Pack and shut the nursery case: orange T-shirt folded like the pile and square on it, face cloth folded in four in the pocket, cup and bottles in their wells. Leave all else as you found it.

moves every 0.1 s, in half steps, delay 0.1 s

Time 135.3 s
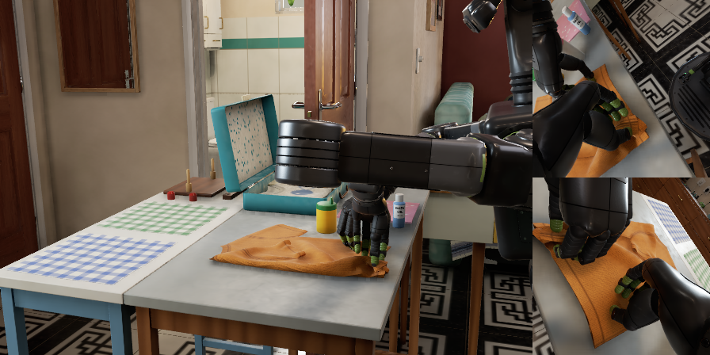C513 R554614569499600500404499472020t516529623i521564625m504564625r487559622l473561609e620569644 L557611537494599485466484407020t515470625i521435626m504436626r487435622l472433610e517543453

L503500508517502494500t500506500i500494500m500494500r500495500l500494500
L503498506512500497500t500501500i500499500m500498500r500499500l500499500
L498492502506498497500t500505500i500495500m500495500r500495500l500495500
L496486496502494500500t500502500i500499500m500499500r500499500l500499500
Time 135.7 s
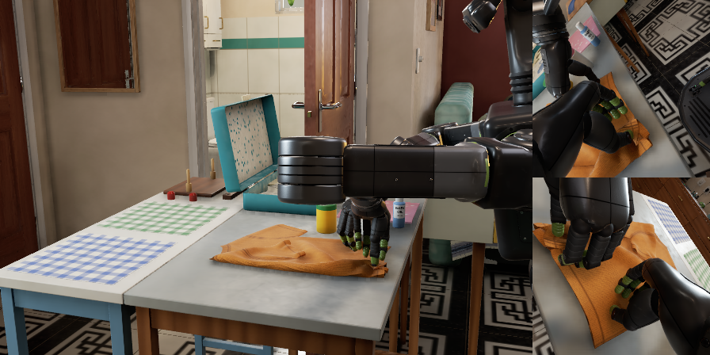C513 R554614569499600500404499472020t516529623i521564625m504564625r487559622l473561609e620569644 L557611539498600496464495407029t515475624i521431626m504431625r487431622l472429610e517546449

L493478493500490500500t500504500i500497500m500497500r500497500l500497500
L491470491500486500500t500502500
L489466489498484500500i500498500
L487466489498482500500
